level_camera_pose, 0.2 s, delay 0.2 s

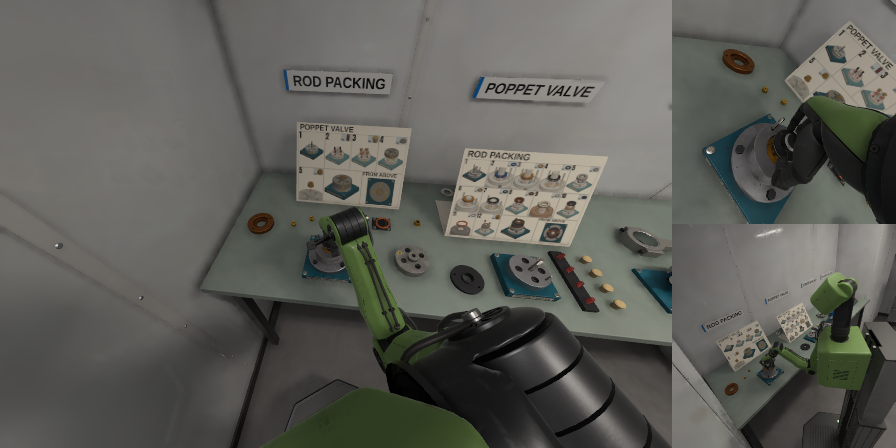R -21 551 403, 1 100 0, -31 0 95, 28, tips 14 19 107, 16 79 109, 6 45 63, -10 43 56. Base. Head -26 49. Camera 641, 0 75 66, 100 0 0
R495638351501600500469500595028t500500500i500500500m500500500r500500500 B500500500 E500500

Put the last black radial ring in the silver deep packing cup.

R495638351501600501469500595034t500495504i499502505m500499503r500499502
